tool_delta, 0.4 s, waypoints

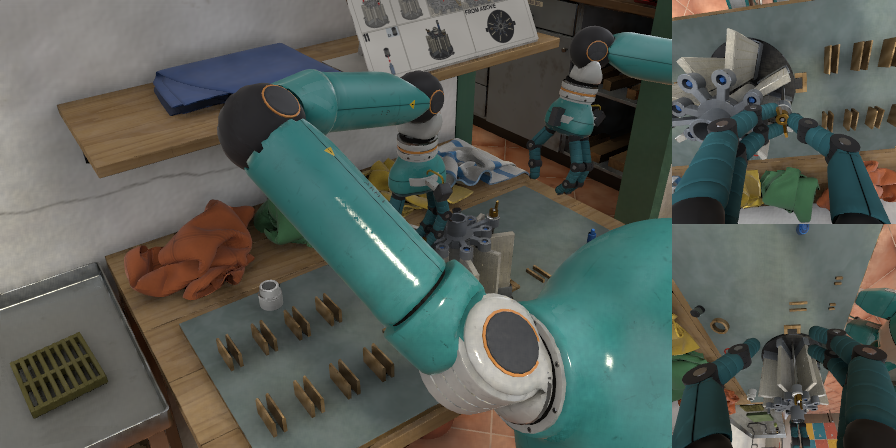R 356 560 1012, -22 97 -13, 51 0 -86, 53, tips 0 -36 145, 12 35 146, -12 35 146. L 93 554 834, 0 100 0, -93 0 -37, 4, tips 0 12 145, 12 -13 147, -12 -6 146. Base. Camera 753, -3 53 85, 100 6 0

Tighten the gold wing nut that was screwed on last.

R499500500500500501501t500500500i500501500m500501500 L500499500500500581496t500490496i500510496m500504499 B500500500
